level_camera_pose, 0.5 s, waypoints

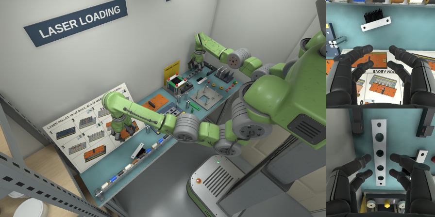R 251 845 1064, 0 100 0, 72 0 -70, 35, tips 18 -25 147, 18 26 146, -18 26 146, -18 -26 146. L -190 757 436, 0 100 -1, -74 0 -67, 30, tips 18 23 147, 18 -23 147, -18 -23 147, -18 23 147. Base. Camera 874, 0 78 62, 100 0 0
R563711516500600500572500430035t500500500i500500500m500500500r500500500 L453689359500600499426500433030t500500500i500500500m500500500r500500500 B500500500

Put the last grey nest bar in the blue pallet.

R562716516500600501572500430018t500510500i500492500m500491500r500510500 L453689359500600499426500433031m500499500r500501500
